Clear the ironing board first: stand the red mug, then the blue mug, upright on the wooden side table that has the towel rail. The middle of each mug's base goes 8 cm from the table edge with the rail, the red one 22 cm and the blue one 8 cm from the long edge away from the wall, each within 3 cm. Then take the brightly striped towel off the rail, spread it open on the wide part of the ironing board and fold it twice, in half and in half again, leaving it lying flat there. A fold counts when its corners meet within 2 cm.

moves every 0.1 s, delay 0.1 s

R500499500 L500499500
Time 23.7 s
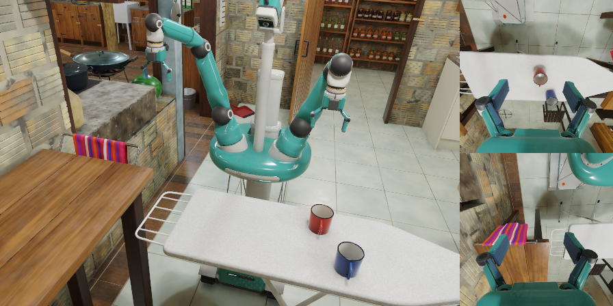C530 R427618606500600500597500476096e470593653 L594630527500600500597500476096e612595593

L500507496499500500500
L500519489496499501500
L500531482494498502500
L499540477492498502500
L498545474491498502500
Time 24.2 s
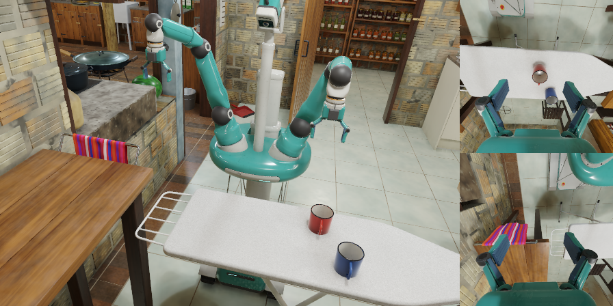C530 R427618606500600500597500476096e470593653 L594641521498600494597500478096e613596593

L498546473490498502500
L499546473490498502500
L499546473490498502500
L499544474491498502500
L499541476491498502500
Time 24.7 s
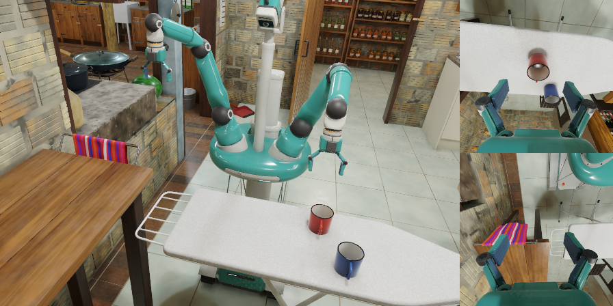C530 R427618606500600500597500476096e470593653 L593667506496597477598500481096e614598589

L499535479492498502500
L499529483493498501500
L499519489495499501500
L500508495
hold
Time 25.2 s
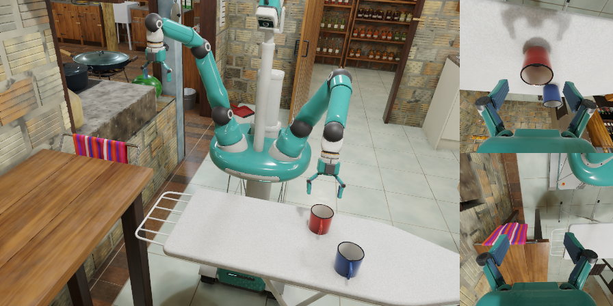C530 R427618606500600500597500476096e470593653 L593683497494594466599500484096e614602582

L500498501
hold
hold
hold
L500498500
hold
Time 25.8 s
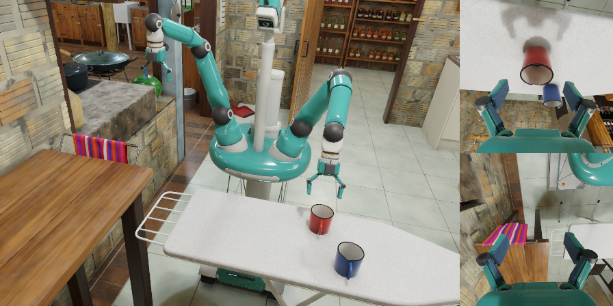C530 R427618606500600500597500476096e470593653 L593683497494594466599500484096e614602582

L500498500
hold
hold
L499515494
L498530487
L498536485
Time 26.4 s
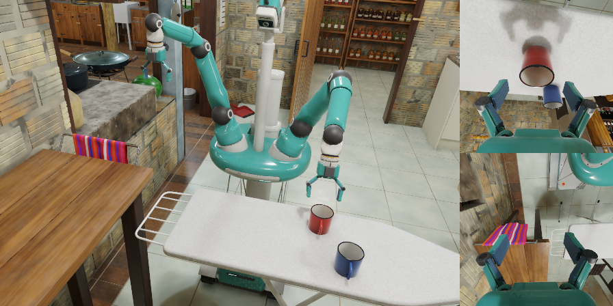C530 R427618607500600500597500476096e470593653 L593688495494594466599500484096e614603580

L499532486
L499526489
L499519492
L499510496
hold
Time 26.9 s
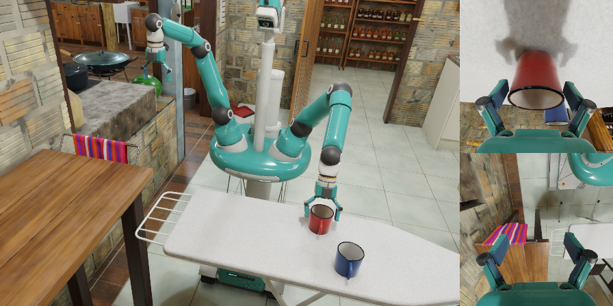C530 R427618606500600500597500476096e470593653 L592703489494594466599500484096e612611568

hold
hold
L500499500500500500470
hold
hold
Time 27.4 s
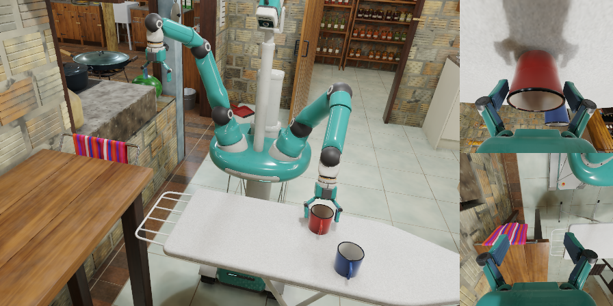C530 R427618606500600500597500476096e470593653 L592703489494594466599500484096e612611568

hold
hold
hold
hold
hold
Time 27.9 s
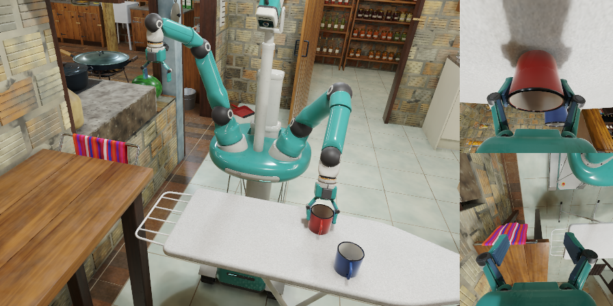C530 R427618606500600500597500476096e470593653 L592703489494594466599500484078e612611568

L494487502
L486476504
L473472508
R501500500 L462476511
R505505490498500500500 L455485512
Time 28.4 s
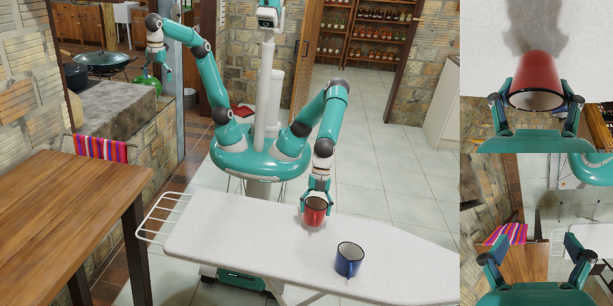C530 R427618606500600500597500476096e470593653 L583694491494594466599500484078e610608571

R509511478496500501500 L452493513
R514517467495500502500 L451498514
R517521461494500502500 L451499514
R518523458492500501500 L450499514
R518523457492500501500 L450498514
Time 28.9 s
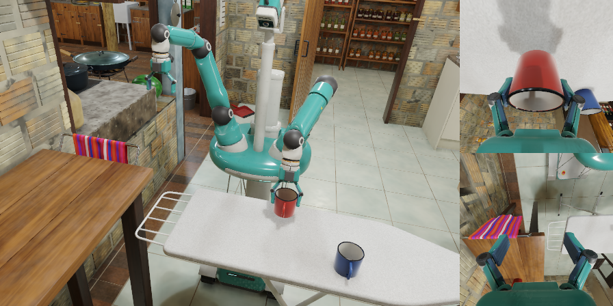C530 R434627591497600492597501476096e470593654 L556692498495594466599500484078e598606571

R519523456492500502500 L450498514
R519523456492500502500 L451499514
R519523457492500501500 L453500514
R518522457492500501500 L455502512
R517521460493500501500 L461508511
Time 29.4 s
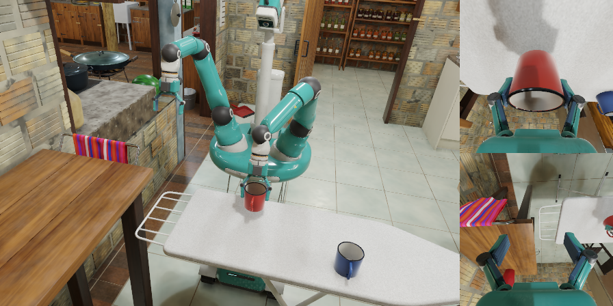C530 R445641567494598479597500475096e469593648 L529692505495594466599500484078e582607570

R515519463493500502500 L468513509
R513516468494500502500 L477516507
R512513473495499501500 L485516505
R510511479496499500500 L491514503
R507508485496500500500 L495510502
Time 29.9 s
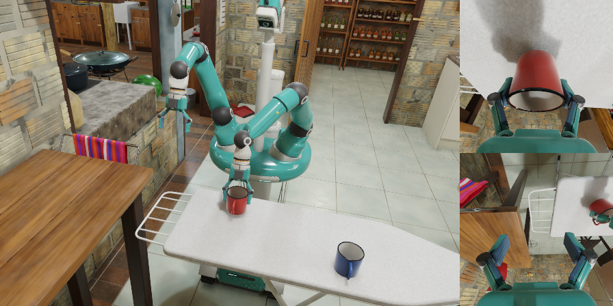C530 R453650549492595469597500476096e468594638 L515701508495594466599500484078e570613568

R504503492 L498505502
hold
hold
hold
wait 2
R500498501
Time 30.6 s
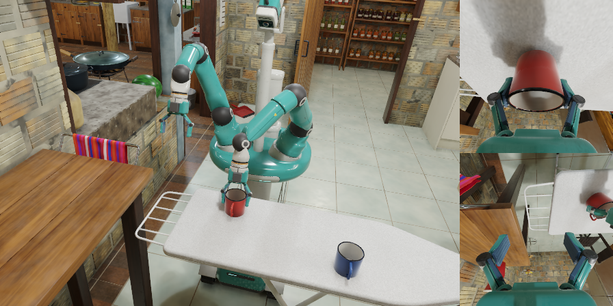C530 R454652545492594467597500476096e468594636 L514703508494594466599500484078e568614567

hold
hold
hold
L500499500500500500518
hold
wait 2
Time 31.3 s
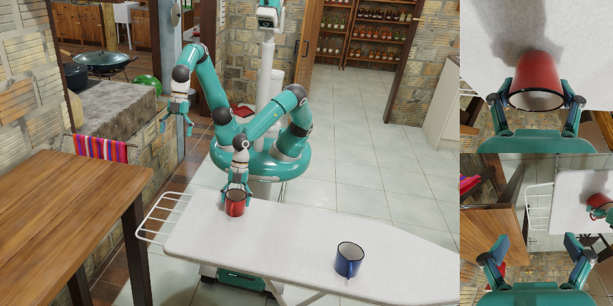C530 R454652546492594467597500476096e468594636 L514703508494594466599500484084e568614567

hold
hold
hold
hold
L501484506
L502468511
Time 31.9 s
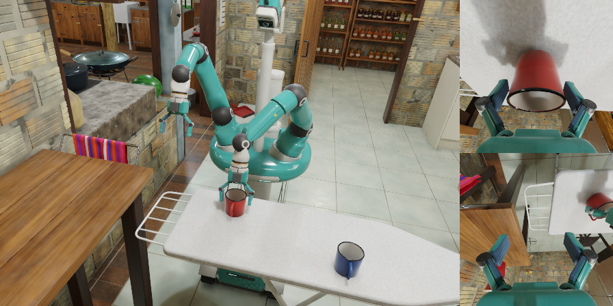C530 R454652545492594467597500476096e468594636 L514703509494594466599500484096e568614567

L504457514
L509454513
L521462500499500500500
R502499500 L534474486498500500500
R511503495 L541488475
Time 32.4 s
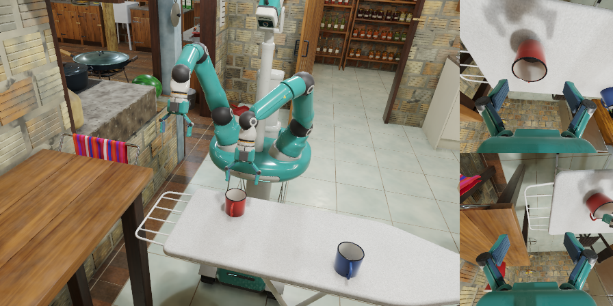C530 R454652546492594467597499476096e468594636 L521682512494593465599500484096e576605575

R521508490500499501500 L542496470498500500500
R530513485 L542500468497500500500
R536516483500499500500 L543500469497499500500
R539517482500498500500 L543500469497499500500
R540517481 L543500468498500500500
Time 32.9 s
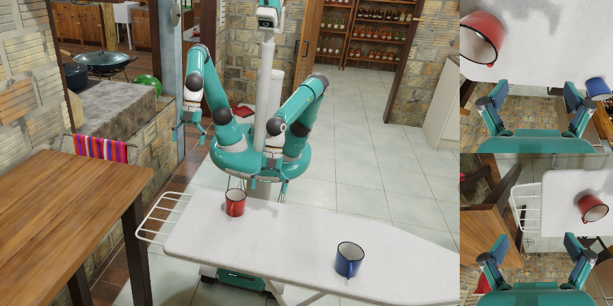C530 R469659539492594467597500477096e470595630 L545680496494592461599500484096e590604573

R541518481499498499500 L542500468498500500500
R541518480499498499500 L542500469497500500500
R540517481500498500500 L542500470497500500500
R540517481500498500500 L543499469497500501500
R540518481 L543500468497500501500
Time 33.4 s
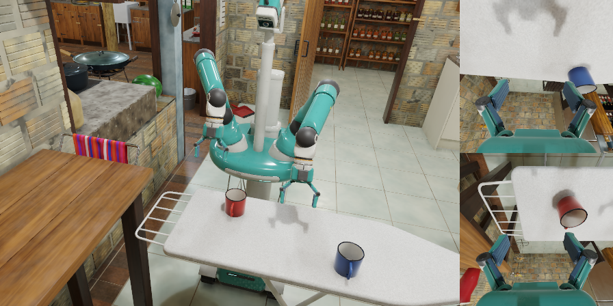C530 R491669528493594467598501481096e477596616 L569681478493590457599500484096e599608568

R539517481499498499500 L542500468497499500500
R536515483 L542500469497499500500
R532513485500498500500 L541499470497500500500
R528511488 L539499472497500500500
R522509490 L535500475
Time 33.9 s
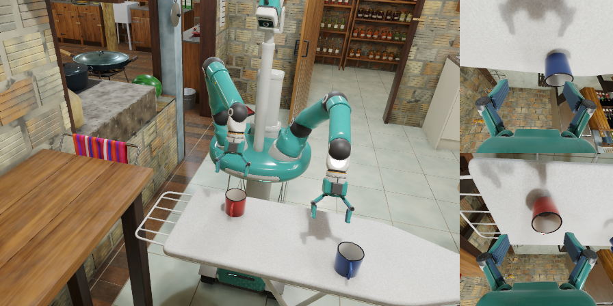C530 R511678519494594467599501484096e487601602 L592682461492588453599501484096e607617560

R512505495 L529500479498500500500
R504501499499499499500 L524499483498500500500
L514498491
L504498497
hold
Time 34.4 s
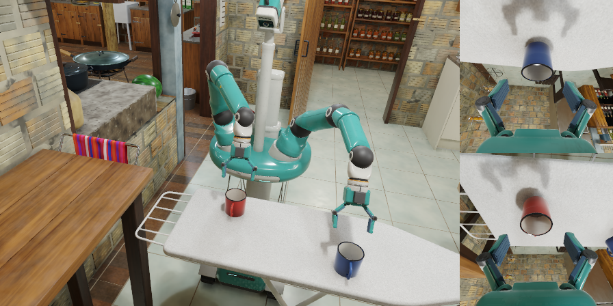C530 R516681516495594466599500484096e491603599 L605682453492587451599501484096e610627553

hold
R500511496 L500510494
R499523492 L499521488
R498530489 L498528484
R498530489 L498527484
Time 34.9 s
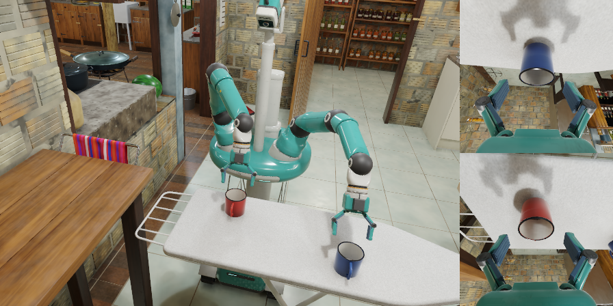C530 R515688514495594466599500485096e491605596 L604689449492587451599500484096e609632550

R499526492 L499524487
R499522493 L499520489
R499518494 L499516490
R499514495 L499513492
R500507497 L500507496
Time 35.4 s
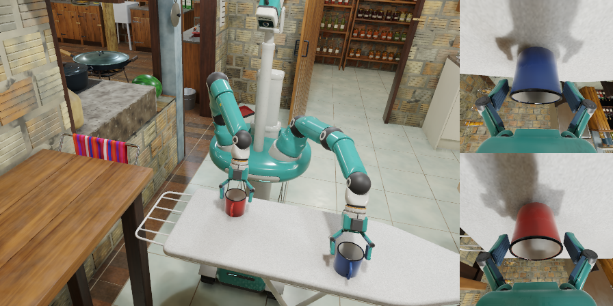C530 R515701509495594466599500484096e492612588 L603701442492587451599500484096e606647543

hold
hold
hold
R500498501500500500470 L500498501499500500470
hold
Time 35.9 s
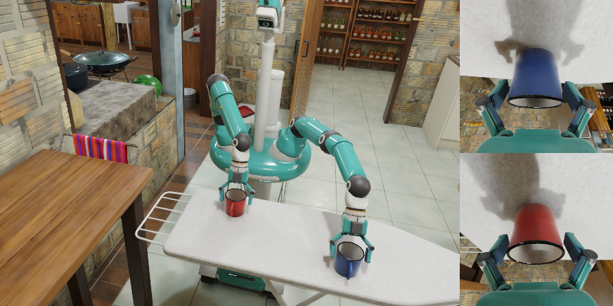C530 R515703509495594466599500484096e492613586 L603703441492587451599500484096e605651542

L500498501
R500499501
hold
hold
hold
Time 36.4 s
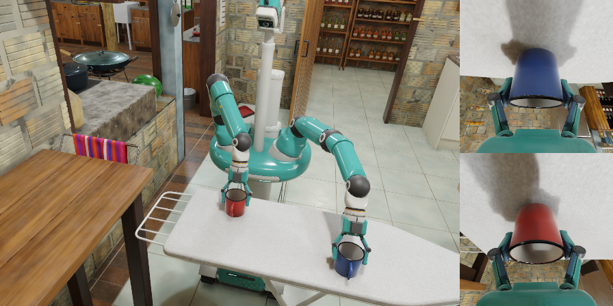C530 R515703509495594466599500484079e492613587 L603703441492586450599500484078e605649542

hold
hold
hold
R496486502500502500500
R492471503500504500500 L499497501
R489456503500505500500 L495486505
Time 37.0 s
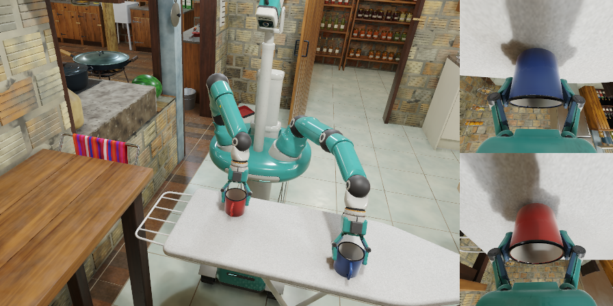C530 R514701509494594466599500483078e492612587 L603703441492586450599500484078e605649542

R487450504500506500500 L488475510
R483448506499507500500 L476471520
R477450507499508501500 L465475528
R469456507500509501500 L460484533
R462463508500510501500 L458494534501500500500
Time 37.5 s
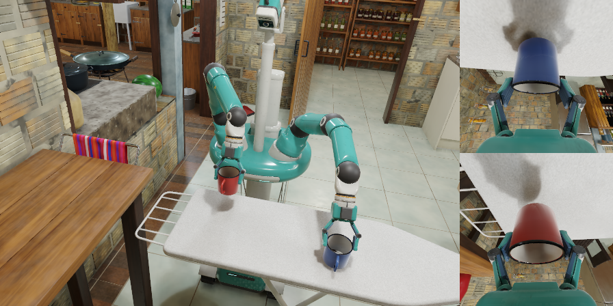C530 R505676511490594466596500471078e488605597 L593693449492586450599500484079e604633549

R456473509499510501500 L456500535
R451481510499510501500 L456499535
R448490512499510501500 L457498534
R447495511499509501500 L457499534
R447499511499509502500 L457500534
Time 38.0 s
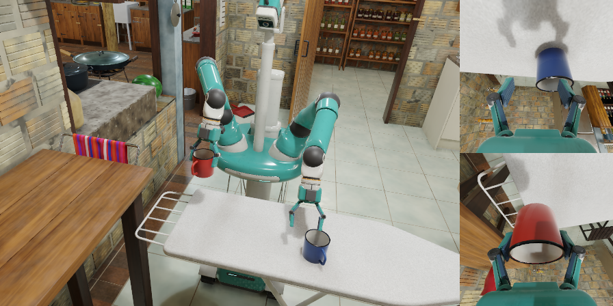C530 R480663516483593468589500454078e479601605 L569691467492586450599500484080e599617559

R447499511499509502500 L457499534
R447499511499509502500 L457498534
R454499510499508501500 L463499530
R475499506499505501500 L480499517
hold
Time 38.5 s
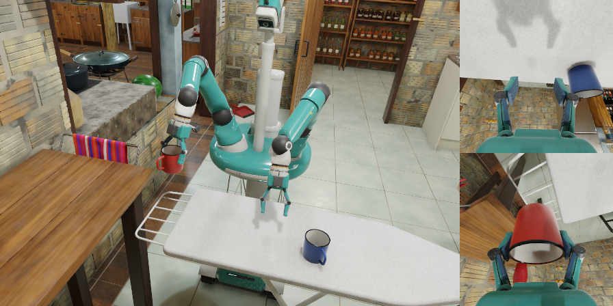C530 R451663521476592470580501440078e469602610 L546691484492586450599500484066e589610566

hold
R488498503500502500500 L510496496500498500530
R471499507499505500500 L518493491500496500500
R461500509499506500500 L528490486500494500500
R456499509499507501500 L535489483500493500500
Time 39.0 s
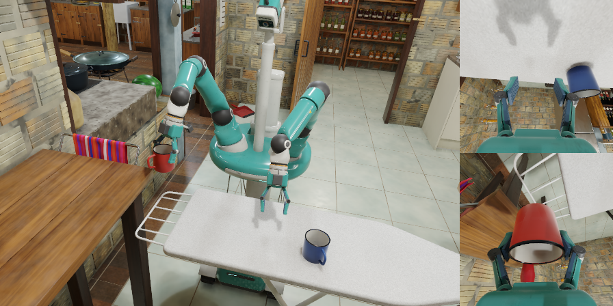C530 R444664522474592470577501436078e467603611 L548690483494587450599500487066e590610566

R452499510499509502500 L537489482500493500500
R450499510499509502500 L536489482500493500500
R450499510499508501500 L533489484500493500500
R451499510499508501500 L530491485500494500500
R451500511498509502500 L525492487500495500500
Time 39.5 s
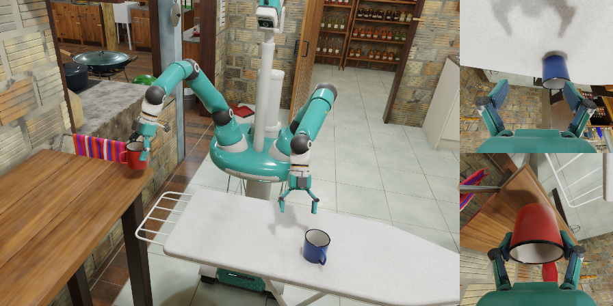C530 R417664527469591473566501425078e459607610 L568685474500587450600500501096e597611565

R450500511498509502500 L521493490500496500500
R450499511499509502500 L513495495
R452500510499508502500 L504497499499499500500
R456504509500507500500
R462509509501506499500
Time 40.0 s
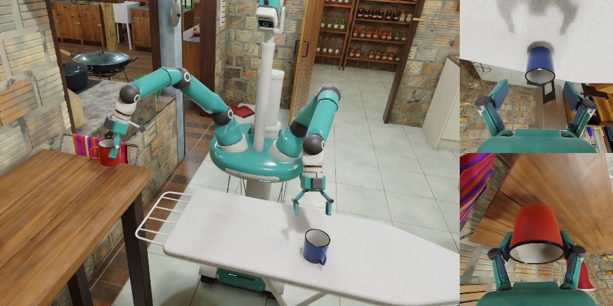C530 R390665532462590477553500415078e450616606 L577683469503587450600501506096e600613563

R470515507501504498500
R479518505502503496500
R486517504502502496500
R491515503502500497500
R496507502501500498500
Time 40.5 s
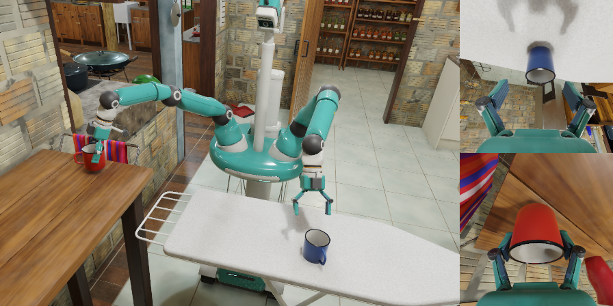C530 R375674534467593482547500412078e442633597 L576683469503586450600500507096e600612563

R500501501
R501498501
hold
hold
hold
